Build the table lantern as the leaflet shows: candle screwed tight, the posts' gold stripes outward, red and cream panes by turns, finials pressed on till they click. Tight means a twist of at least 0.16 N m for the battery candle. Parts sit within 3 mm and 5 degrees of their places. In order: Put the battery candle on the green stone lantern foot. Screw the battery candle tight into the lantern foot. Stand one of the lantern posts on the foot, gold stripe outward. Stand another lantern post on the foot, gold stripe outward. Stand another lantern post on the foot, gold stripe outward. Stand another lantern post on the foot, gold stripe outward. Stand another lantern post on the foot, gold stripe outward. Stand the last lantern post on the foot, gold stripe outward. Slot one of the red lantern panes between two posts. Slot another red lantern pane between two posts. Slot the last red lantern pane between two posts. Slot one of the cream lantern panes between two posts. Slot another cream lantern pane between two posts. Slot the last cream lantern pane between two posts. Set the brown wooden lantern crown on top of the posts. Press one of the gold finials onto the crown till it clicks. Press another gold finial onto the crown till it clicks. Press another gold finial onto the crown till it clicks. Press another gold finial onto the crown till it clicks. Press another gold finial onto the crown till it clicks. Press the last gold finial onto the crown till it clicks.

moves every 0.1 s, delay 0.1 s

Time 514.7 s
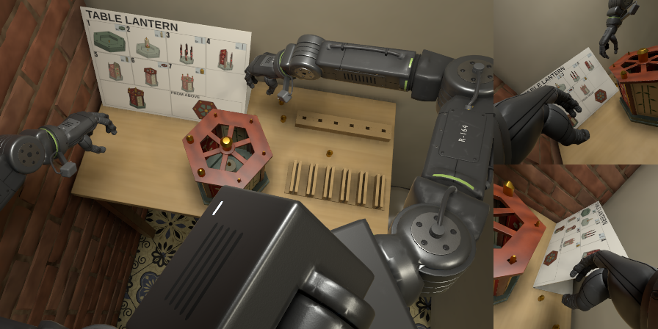C569 R510717383500600499417500556030t513517605i520561606m505561605r492534555l482532550e590648335 L421699341527596505462515409030t513483605i520440606m505440605r492466556l482467550e380641249

R535569532501509499500e482529499
R531566528501508499500e478530499
R527560523501507499500e475531499
R520548516501505500500
R513536510501504500500
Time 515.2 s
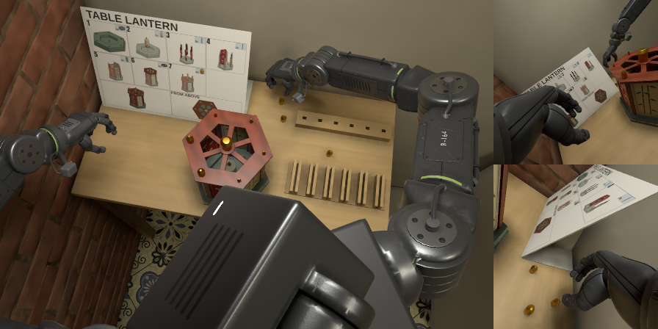C569 R522741395500600499423500564030t513517605i520561606m505561605r492534555l482532550e583659334 L421699341527596505462515409030t513483605i520440606m505440605r492466556l482467550e380640249

R507522504
hold
R501505499
hold
hold
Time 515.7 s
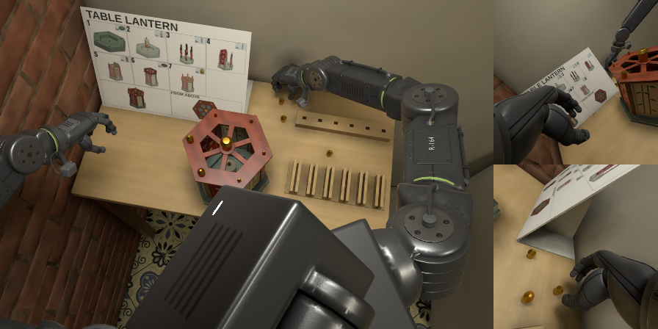C569 R525749397500600500425500566030t513517605i520561606m505561605r492534555l482532550e580663334 L421699341527596505462515409030t513483605i520440606m505440605r492466556l482467550e380640249

hold
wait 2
R499499498
R498498498
hold
hold
